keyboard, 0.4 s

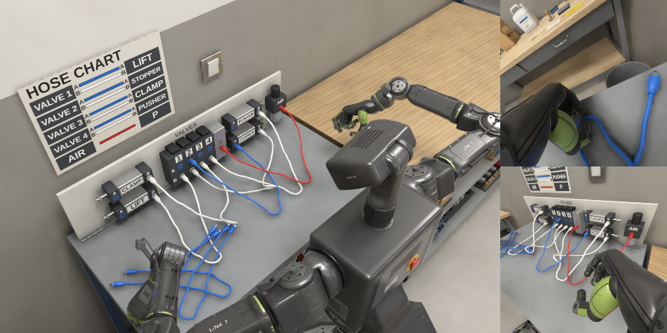R 273 965 1120, -36 74 -57, -84 0 54, 14, tips 17 27 106, 17 68 108, 6 43 74, -10 40 66, -21 39 60. L -334 1152 604, -9 99 7, 64 1 77, 0, tips 17 -33 106, 19 -52 108, 6 -43 75, -10 -40 66, -21 -39 60. Base. Camera 1147, -3 70 72, 100 4 0

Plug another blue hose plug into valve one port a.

L> r4 s1 thumb 0 -5 -1 index 1 1 -2 middle 0 0 -3 ring 0 0 -2 little 0 0 -2
